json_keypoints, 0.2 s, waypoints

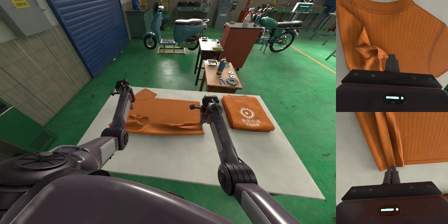R 626 -31 71, 4 0 -100, 97 24 4, 1. L 580 487 77, 4 1 -100, 97 24 4, 0. Base. Head 20 49. Camera 131 29 696, 61 23 -76, 34 -94 0
{"right": {"points": [621.7, -31.9, 191.1, 615.6, -33.9, 70.8, 636.5, -28.8, 71.6]}, "left": {"points": [575.2, 486.3, 196.5, 589.3, 489.7, 76.9, 569.9, 485.0, 76.2]}, "base": [0.0, 0.0, 0.000], "head": [0.352, 0.852]}

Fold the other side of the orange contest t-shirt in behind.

{"right": {"points": [609.2, -34.3, 188.1, 605.0, -35.3, 67.8, 624.4, -30.5, 68.8]}, "left": {"points": [545.7, 496.5, 197.1, 560.8, 500.1, 77.7, 541.2, 495.3, 76.8]}, "head": [0.339, 0.848]}
